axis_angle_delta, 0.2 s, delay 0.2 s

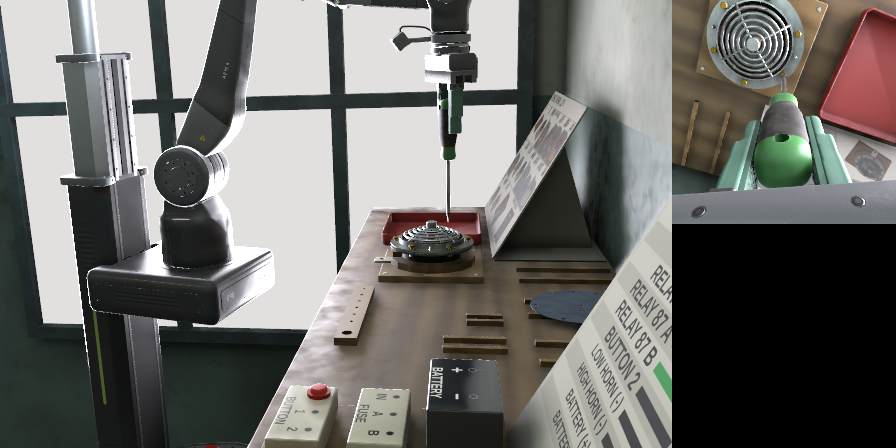R 582 10 239, 0 0 -100, -62 79 0, 31. Base. Camera 893 -1253 378, -38 90 -23, 92 38 -4

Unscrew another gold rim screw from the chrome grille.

position: -0.2 -0.1 0.1; rotation: -0.02 -0.01 -1.00 16.1; gripper: 2.1
base: 0.0 0.0 0.0
